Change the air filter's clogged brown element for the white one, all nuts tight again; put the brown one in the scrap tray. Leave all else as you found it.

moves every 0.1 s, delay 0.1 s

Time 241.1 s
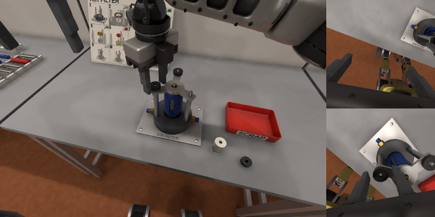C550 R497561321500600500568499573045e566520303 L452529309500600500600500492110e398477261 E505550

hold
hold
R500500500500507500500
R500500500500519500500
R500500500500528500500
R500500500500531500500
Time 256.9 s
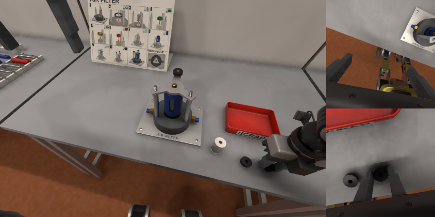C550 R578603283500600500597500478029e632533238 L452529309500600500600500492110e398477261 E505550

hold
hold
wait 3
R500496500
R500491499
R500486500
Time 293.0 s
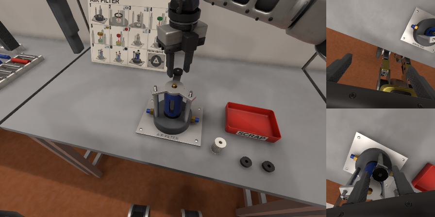C550 R514563339500600500589500545045e575520302 L452529309500600500600500492110e398477261 E505550

R500500501500519500500
R499500500500528500500
R499500500500531500500
R500500500500531500500
R500500500500531500500
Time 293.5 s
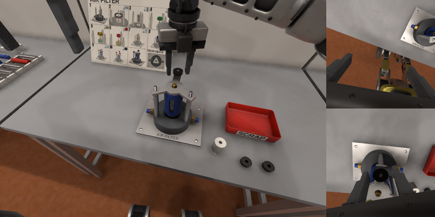C550 R514563339500600500599500511045e575520302 L452529309500600500600500492110e398477261 E505550

R500500500500531500500
R500500500500531500500
R500500500500531500500
R500500500500531500500
R500500500500531500500
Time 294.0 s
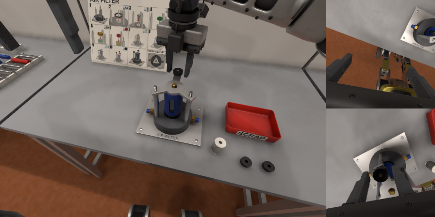C550 R514563339500600500589500454045e575519302 L452529309500600500600500492110e398477261 E505550

R500500500500531500500
R500500500500531500500
R500500500500531500500
R500500499500531500500
R500500499500531500500
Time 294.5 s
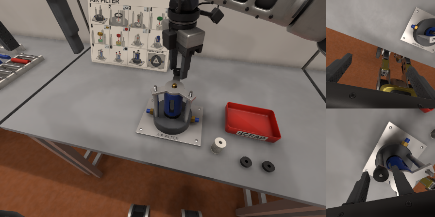C550 R514563339500600500544500410045e574518302 L452529309500600500600500492110e398477261 E505550

R500500500500531500500
R500500501500531500500
R500500500501531499500
R500500500501531499500
R499500500500531500500
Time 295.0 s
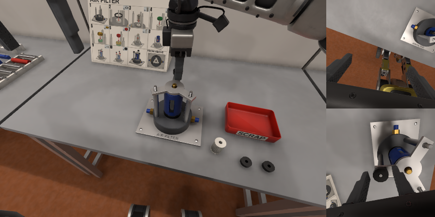C550 R514563339501600500488500401045e574518302 L452529309500600500600500492110e398477261 E505550

R500500500500531501500
R500500500500531500500
R500500500500531500500
R500500500500531500500
R501500499500531500500
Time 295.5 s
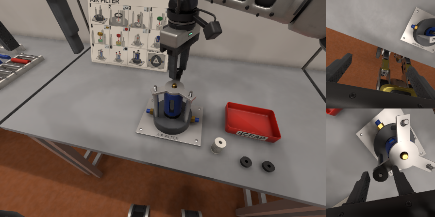C550 R514563339501600500440500420045e574517302 L452529309500600500600500492110e398477261 E505550

R501500499500531500500
R500500500500524500500
R500500501500512500500
hold
R500500500
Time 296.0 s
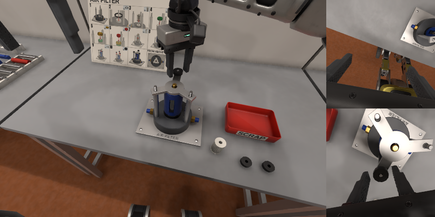C550 R514563339500600499411500455045e575517301 L452529309500600500600500492110e398477261 E505550

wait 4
R500500500500500500496
hold
R500500500500500500496
hold
R500500500500500500496
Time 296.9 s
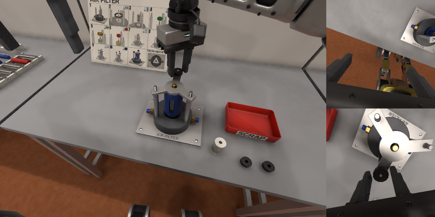C550 R514563339501600499411500455037e575517301 L452529309500600500600500492110e398477261 E505550

hold
R500500500500500500496
hold
R500500500500500500496
hold
R500500500500500500496
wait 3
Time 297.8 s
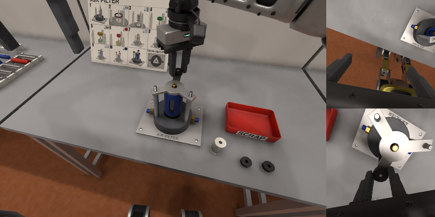C550 R514563339500600499411500455029e574517301 L452529309500600500600500492110e398477261 E505550

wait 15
R500500500500491500500
R500500500500476500500
R500500500500464500500
R500500500500460500500
R500500500500460500500
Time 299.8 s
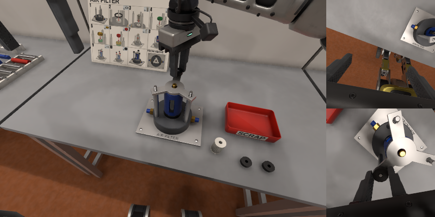C550 R514563339501600500434500425029e574517302 L452529309500600500600500492110e398477261 E505550

R500500500500460500500
R500500500500460500500
R500500500500460500500
R500500500500460500500
R500500500500459500500
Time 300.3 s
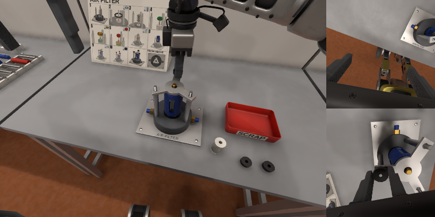C550 R514563339501600500503500400029e574518302 L452529309500600500600500492110e398477261 E505550

R500500500500459500500
R500500500500460500500
R500500500500460500500
R500500500500460500500
R500500500500460500500
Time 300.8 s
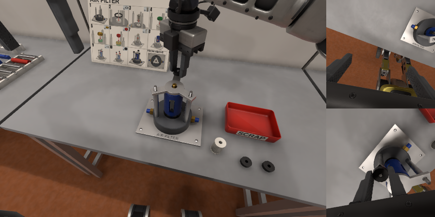C550 R514563339500600501570500429029e575519302 L452529309500600500600500492110e398477261 E505550

R500500500500460500500
R500500500500460500500
R500500500500460500500
R500500500500460500500
R500500500500460500500
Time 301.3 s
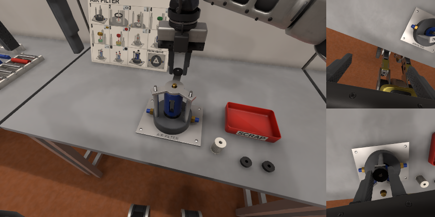C550 R514563339500600501600500495029e575520302 L452529309500600500600500492110e398477261 E505550

R500500500500460500500
R500500500500468500500
R500500500500484500500
hold
hold
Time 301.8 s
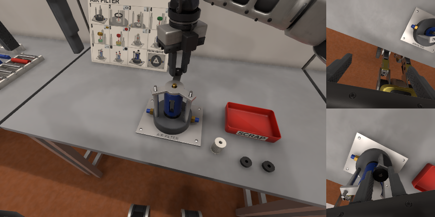C550 R514563339500600501589500545029e575521302 L452529309500600500600500492110e398477261 E505550

hold
hold
R500499500
hold
R500498500
hold
R500500500
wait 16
R500500500500500500516
hold
hold
hold
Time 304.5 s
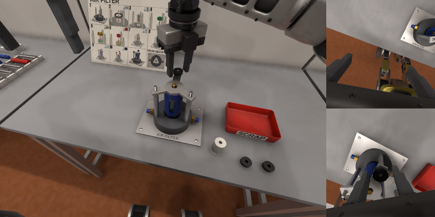C550 R514563339500600501589500545045e575521302 L452529309500600500600500492110e398477261 E505550

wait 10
R500500500500504500500
R500500500500515500500
R500500500500526500500
R500500500500531500500
R500500500500531500500
